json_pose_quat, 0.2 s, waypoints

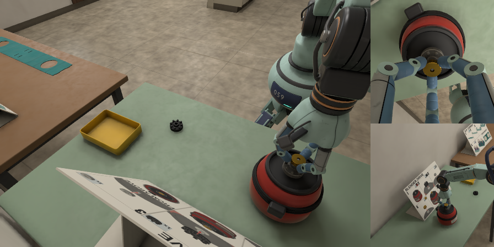R 473 302 154, 0 0 -100, -50 -87 0, 22, tips 0 -18 146, 16 9 146, -18 10 146. Camera 804 402 537, -37 -60 -71, -83 56 -4
{"arm": {"position": [0.473, 0.302, 0.154], "rotation": [0.000, 0.966, -0.259, 0.000], "gripper": 0.022, "thumb": [0.000, -0.018, 0.146], "index": [0.016, 0.009, 0.146], "middle": [-0.018, 0.010, 0.146]}}

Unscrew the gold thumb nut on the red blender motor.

{"arm": {"position": [0.472, 0.302, 0.155], "rotation": [0.000, 0.980, -0.200, 0.000], "gripper": 0.007, "thumb": [0.000, -0.004, 0.139], "index": [-0.003, 0.000, 0.135], "middle": [0.002, -0.001, 0.135]}}
